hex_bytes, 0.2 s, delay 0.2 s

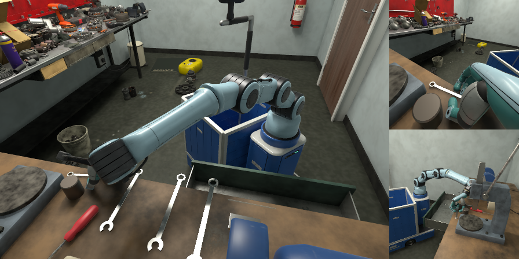R -325 516 438, -53 85 -3, -6 0 100, 9, tips 21 37 128, 21 75 130, 7 52 89, -12 48 78, -26 47 71. Camera 938, -2 61 79, 100 3 0

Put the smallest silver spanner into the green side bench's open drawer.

801801800800800800FED7FC80E7FF7FF7CA802800800800800800800800800800
